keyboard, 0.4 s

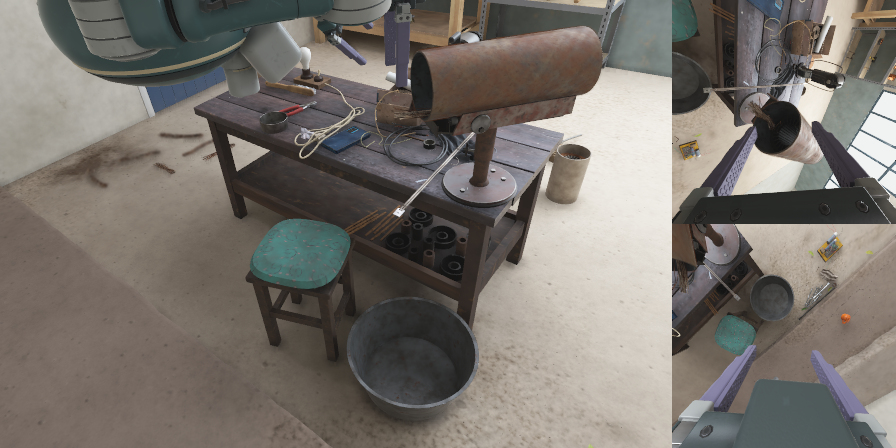R 76 289 733, 0 100 0, 10 0 -99, 80. L 38 358 1073, 56 70 43, 23 -63 74, 80. Camera 1421, -5 64 77, 100 8 0

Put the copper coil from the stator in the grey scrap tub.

L> d20 f4 w3 i15 e13 l11
